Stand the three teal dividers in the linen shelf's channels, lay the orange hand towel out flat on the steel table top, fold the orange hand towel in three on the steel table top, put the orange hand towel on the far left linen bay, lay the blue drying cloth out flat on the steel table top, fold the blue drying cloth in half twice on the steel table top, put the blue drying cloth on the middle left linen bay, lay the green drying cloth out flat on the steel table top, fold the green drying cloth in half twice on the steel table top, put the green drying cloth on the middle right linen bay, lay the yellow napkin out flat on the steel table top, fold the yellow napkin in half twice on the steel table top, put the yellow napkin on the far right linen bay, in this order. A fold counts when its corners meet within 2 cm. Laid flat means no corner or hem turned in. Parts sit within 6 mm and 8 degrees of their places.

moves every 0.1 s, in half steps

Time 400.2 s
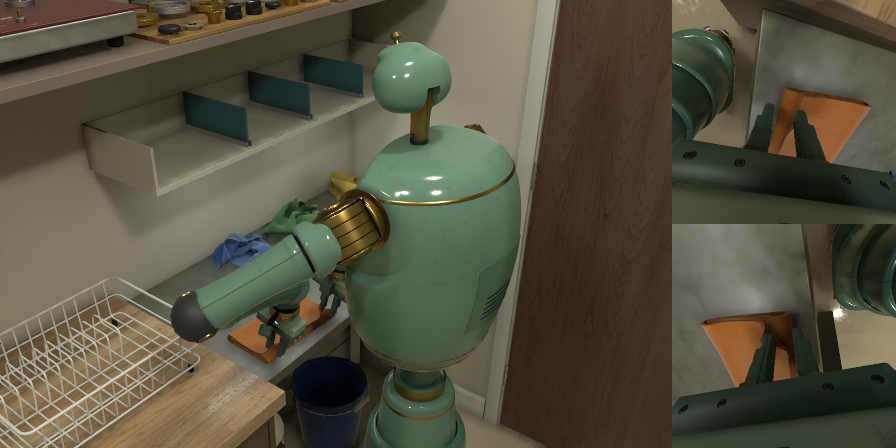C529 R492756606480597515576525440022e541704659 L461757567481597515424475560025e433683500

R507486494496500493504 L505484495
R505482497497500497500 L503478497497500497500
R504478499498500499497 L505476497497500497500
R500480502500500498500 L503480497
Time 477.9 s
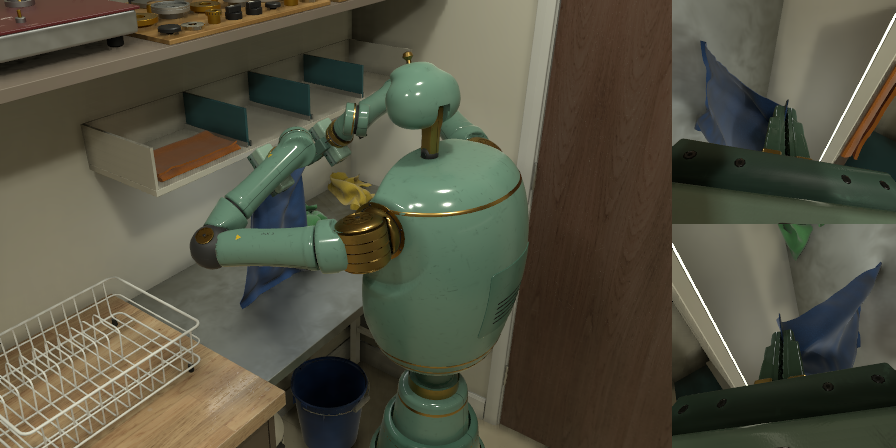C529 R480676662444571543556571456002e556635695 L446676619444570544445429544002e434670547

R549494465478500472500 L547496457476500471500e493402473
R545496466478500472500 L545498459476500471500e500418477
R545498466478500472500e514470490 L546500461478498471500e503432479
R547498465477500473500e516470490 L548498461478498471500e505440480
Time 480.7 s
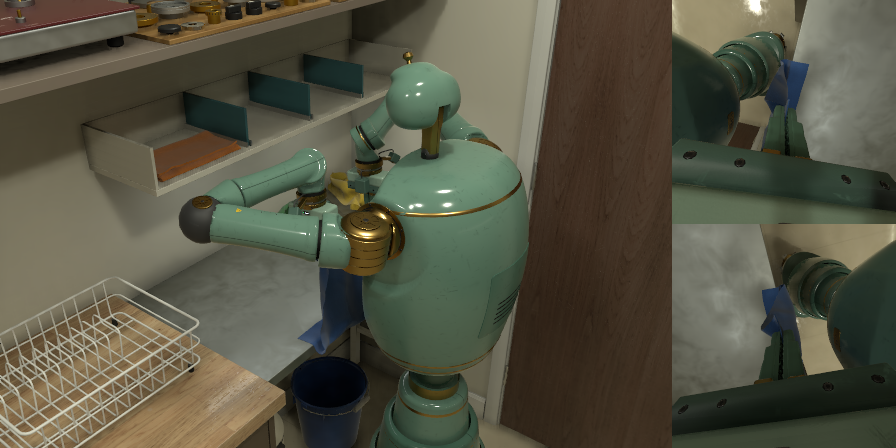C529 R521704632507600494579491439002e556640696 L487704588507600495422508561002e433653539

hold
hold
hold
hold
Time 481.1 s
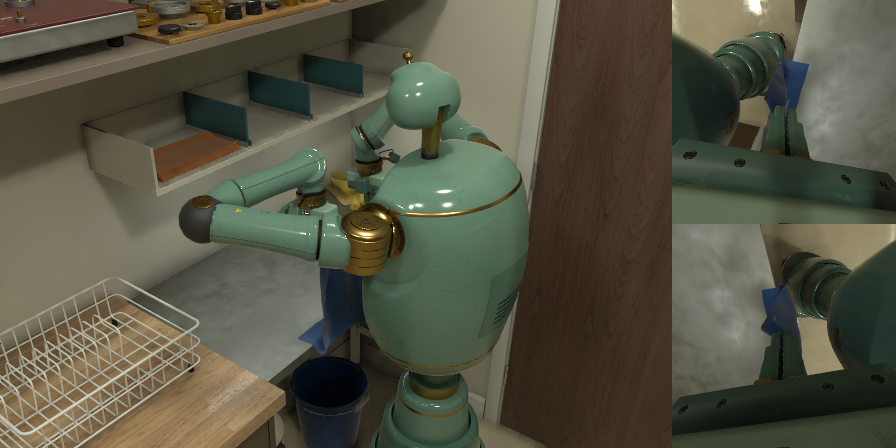C529 R521704632507600494579491439002e556640696 L487704588507600495422508561002e433653539

hold
hold
hold
hold
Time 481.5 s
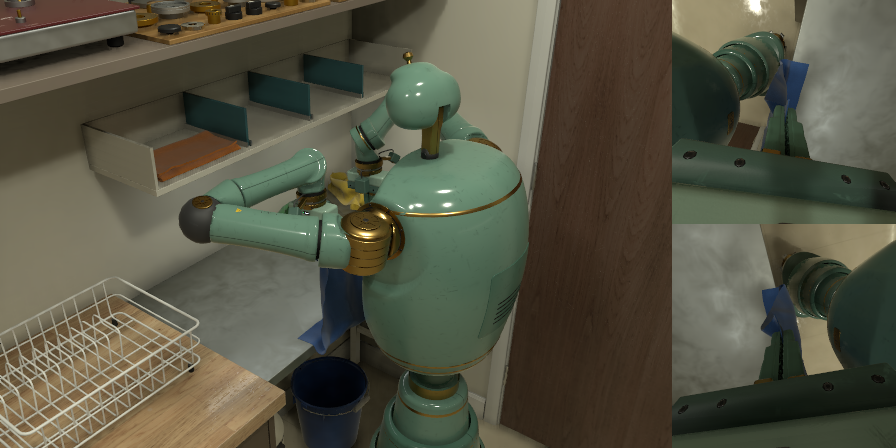C529 R521704632507600494579491439002e556640696 L487704588507600495422508562002e433653539

hold
hold
hold
R503508497 L503508497
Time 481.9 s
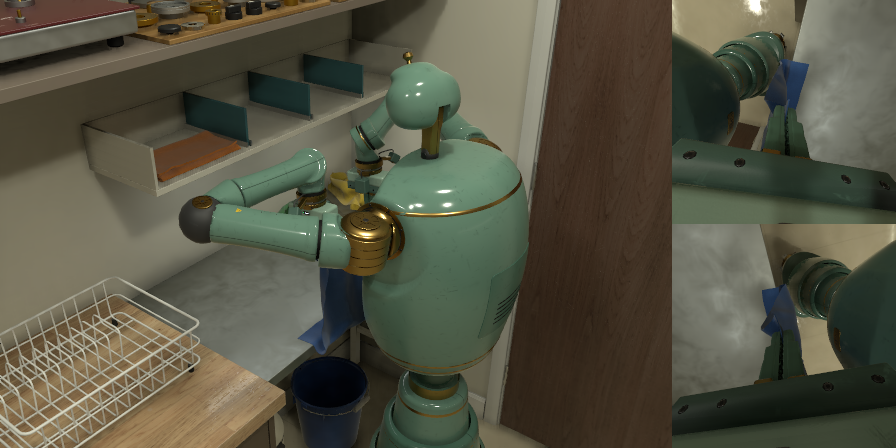C529 R521704632507600494579491439002e556640696 L487704588507600495422508562002e433653539

R505516497 L505518495
R509526494 L506526492
R509534494 L508532492
R509540494 L510540491e499540502
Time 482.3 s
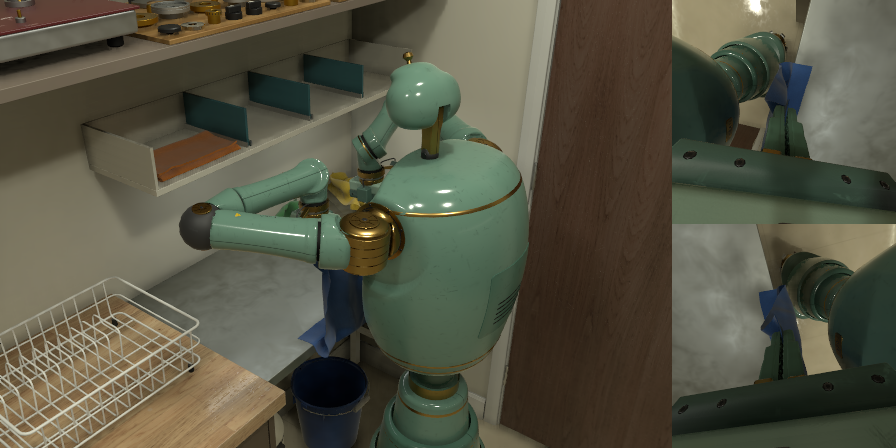C529 R523710631507600494578491439002e554643697 L488710587507600495422508561002e433657539

R509544494 L510546491
R507546496 L507550494
R504548499500500502500 L505548497
R502550501 L504546499
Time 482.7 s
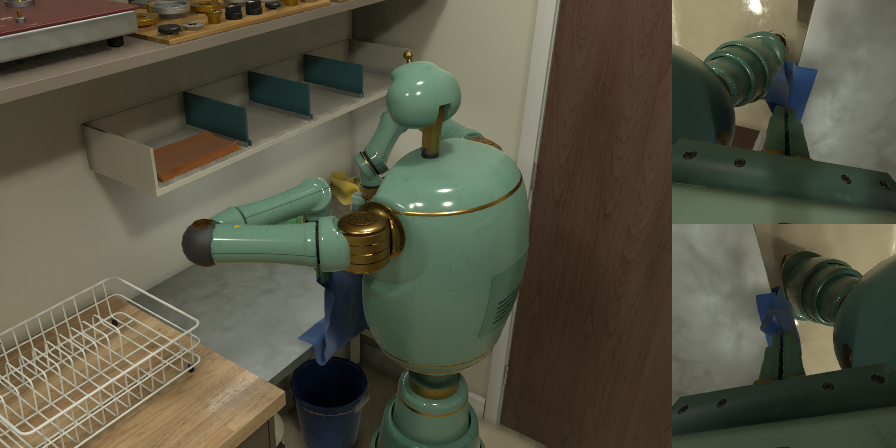C529 R524721631507600494579491439002e551651697 L490721586507600495422509561002e433666540

R502550500502500501500 L502546500
R502544500 L500542498502500501500
R502538500500500502500 L499538496
R502528500 L500530498
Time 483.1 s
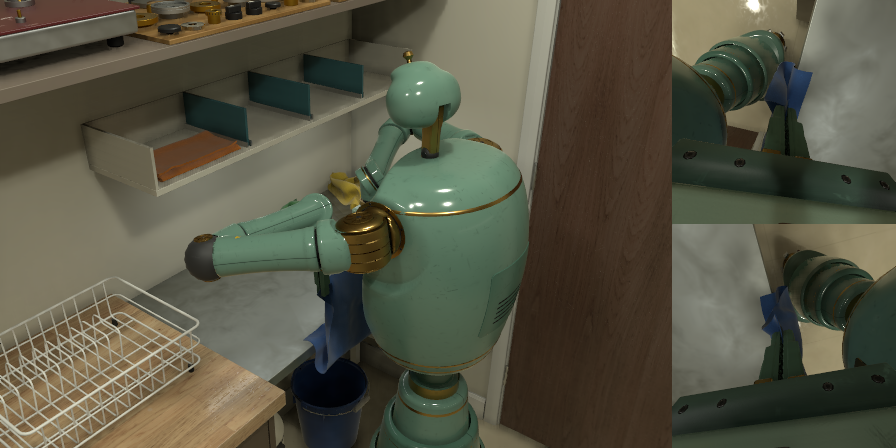C529 R524731631506600495579492439002e550658697 L490730585506600496422508562002e433674538

R502518500 L500522500
R502510500
hold
hold
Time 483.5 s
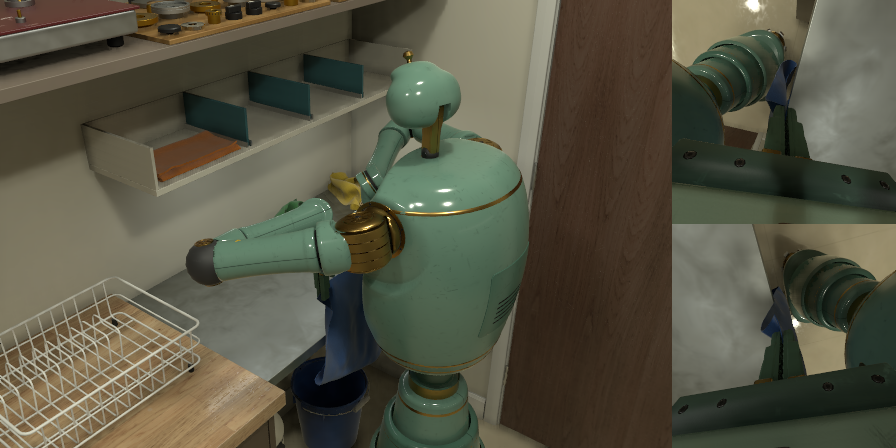C529 R524733630506600495579493439002e550661697 L489732586506600496422508562002e434677538

hold
L500500500
hold
hold
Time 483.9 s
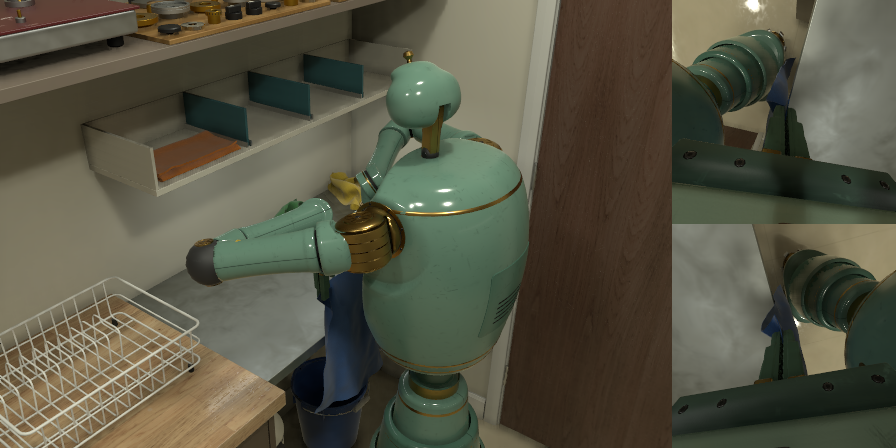C529 R524732631506600495579493439002e550661697 L489732586506600496422508562002e434677538

hold
hold
hold
hold
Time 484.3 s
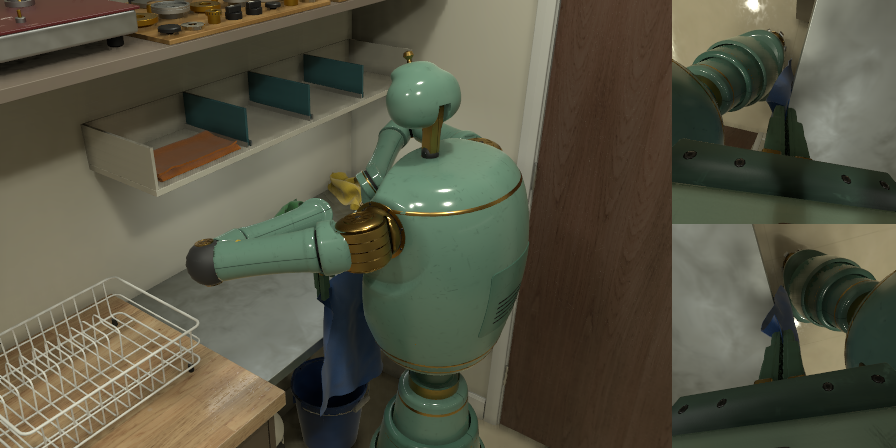C529 R524732631506600495579493439002e550661697 L489732586506600496422508562002e434677538

hold
hold
hold
hold
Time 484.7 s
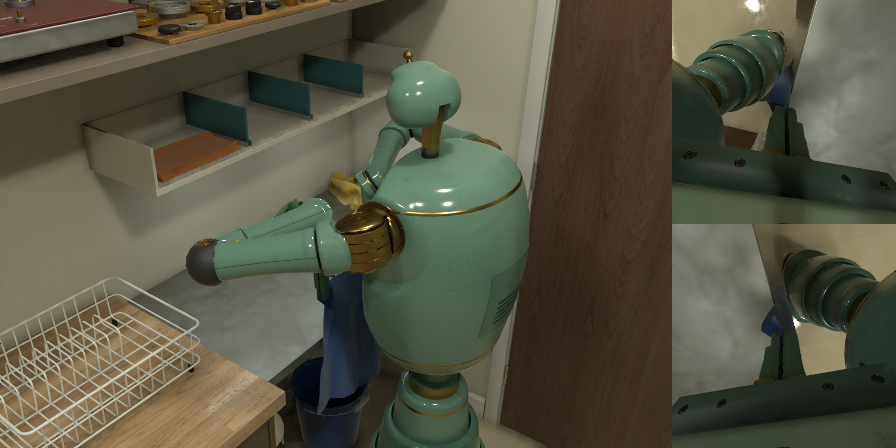C529 R524732631506600495579493439002e550661697 L489732586506600496422508562002e434677538

hold
hold
hold
hold
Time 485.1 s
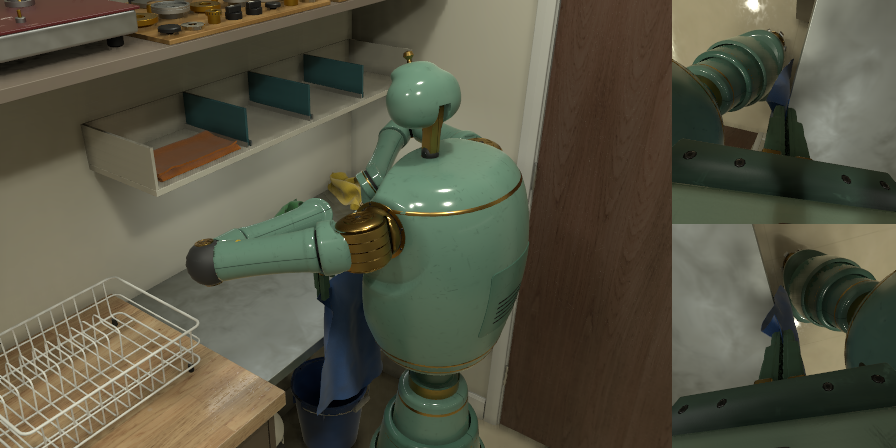C529 R524732631506600495579493439002e550661697 L489732586506600496422508562002e434677538

hold
hold
hold
hold
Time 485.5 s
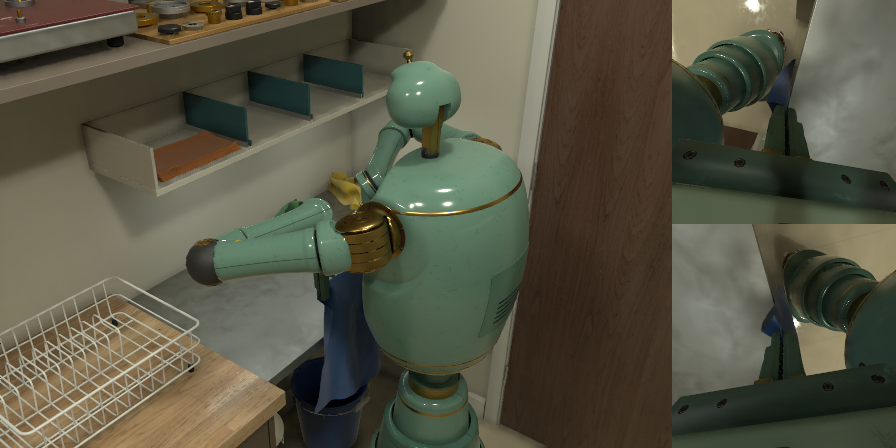C529 R524732631506600495579493439002e550661697 L489732586506600496422508562002e434677538

hold
hold
hold
hold
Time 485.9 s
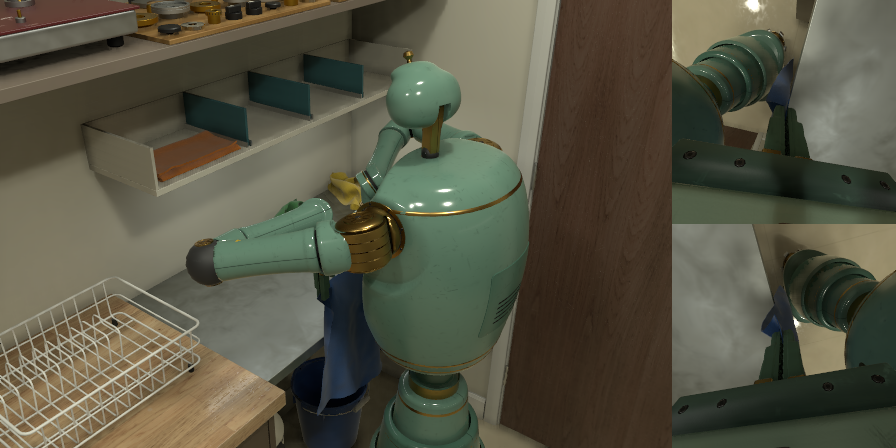C529 R524732631506600495579493439002e550661697 L489732586506600496422508562002e434677538

hold
hold
hold
hold
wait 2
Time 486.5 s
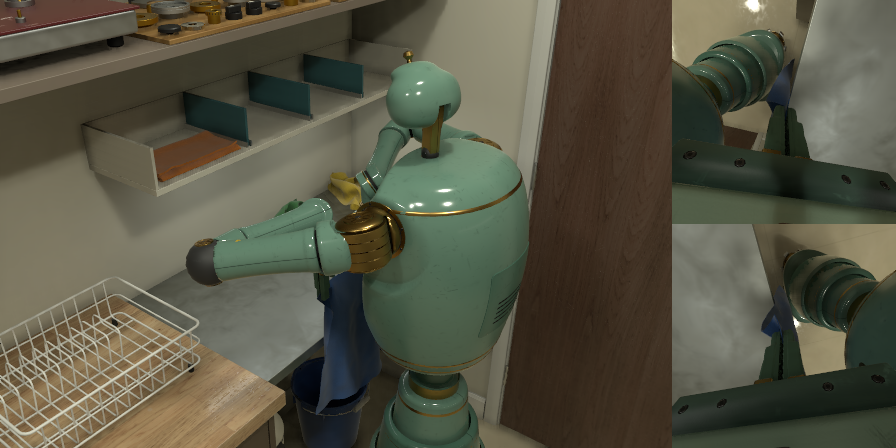C529 R524732631506600495579493439002e550661697 L489732586506600496422508562002e434677538

hold
hold
R493506504502500500500 L495504503499500502500
R486512510504500499500 L486512510499500504500
R480520518504500499500e498518500 L477520516497500505500
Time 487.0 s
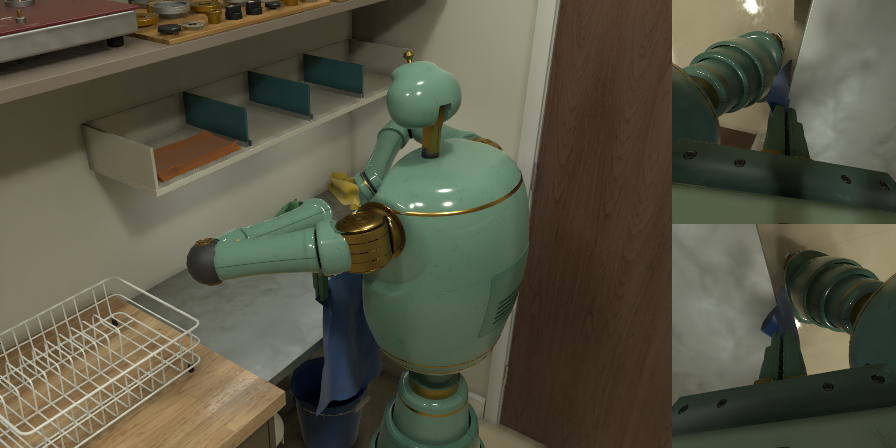C529 R522734631506600497579493439002e549661697 L488734587505600495422507562002e434677539

R473524523506500500500e498522500 L472524520497500505500
R466528527506500500500 L465528525498500507500
R462530528506500499500 L461530526496500507500e506520509
R460530529508498498500 L459530527496500507500
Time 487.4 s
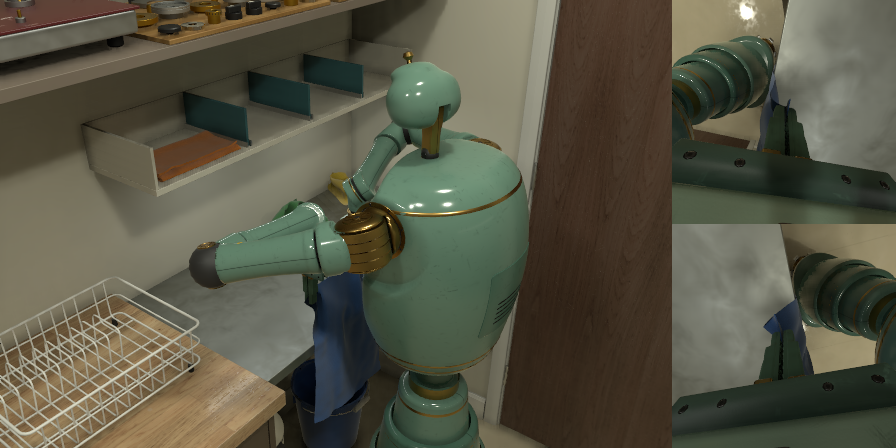C529 R515740637507600501579495438002e548666696 L481740592500600492421505561002e435681540

R458526529508498500500 L460530529496500509500
R459524527506500500500 L458530529496500509500
R459526527506500499500 L458526531498500507500
R457526527506500499500 L458524531498500507500
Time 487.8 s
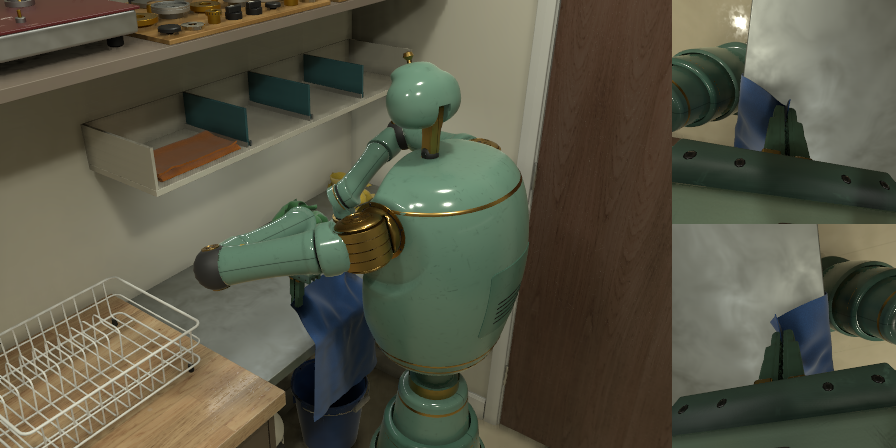C529 R506746643508599506579497439002e544669694 L471746598495599488421503561002e436684544

R456524530506500500500 L457522532496500507500
R457522534506500500500 L457520532496500507500
R458522536506500500500 L454518530496500507500
R457518534506500499500 L455516532498500507500
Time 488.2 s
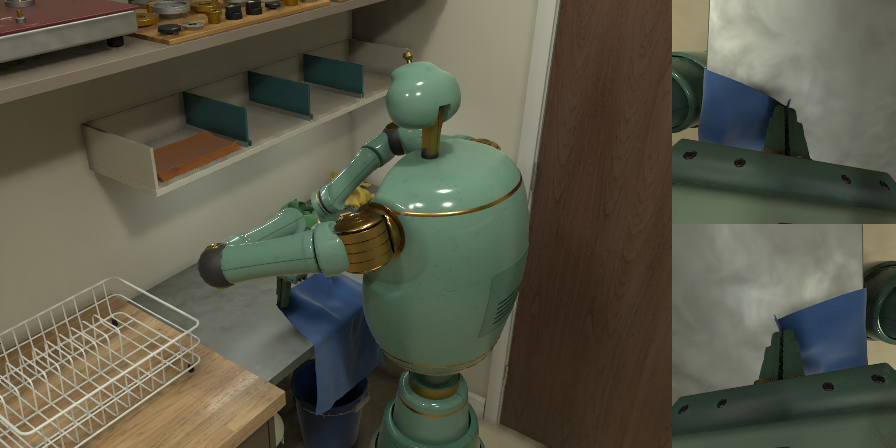C529 R496752650509599510579499439002e540672691 L461751605490598484421502561002e437685549

R455514534506500499500 L457512532498500507500e509512520
R455512534 L455510532497500505500
R456510536504500499500 L455510534497500505500
R454506537 L455510534
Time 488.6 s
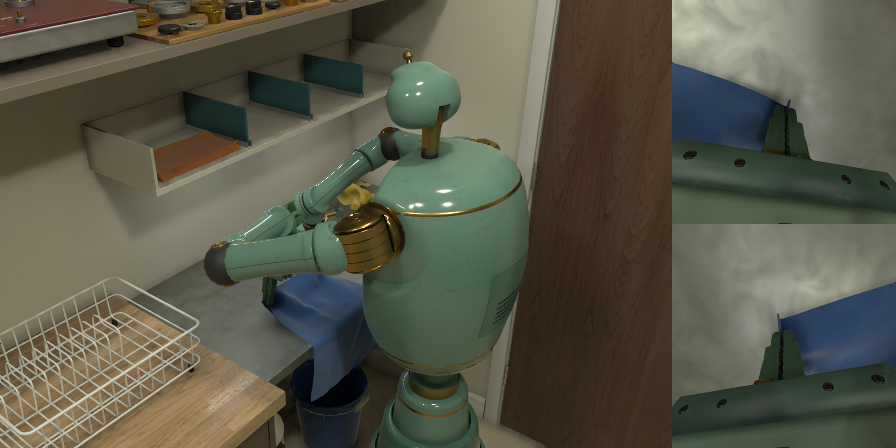C529 R486755658511598513579499439002e537675688 L451754612487597481421501561002e439687554

R453504535 L455508532499500502500
R453506533502500501500 L453508533499500502500
R455506534504500499500 L453506535499502504500
R459504533504500499500 L457504534499502504500
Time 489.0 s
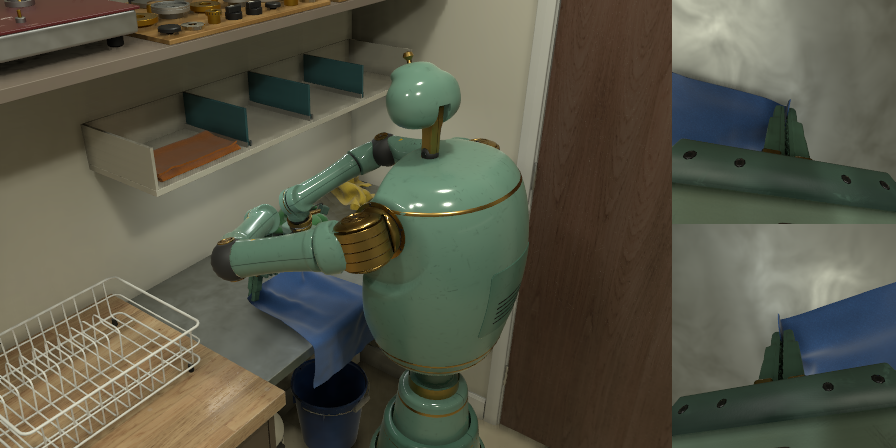C529 R476756666512598515579499439002e532677684 L441756620485597480421501562002e442688560

R462502528 L462500530499500502500
R471500522502500501500 L471500524499500502500
R479500516 L477500516
R489500507 L490500509500500502500
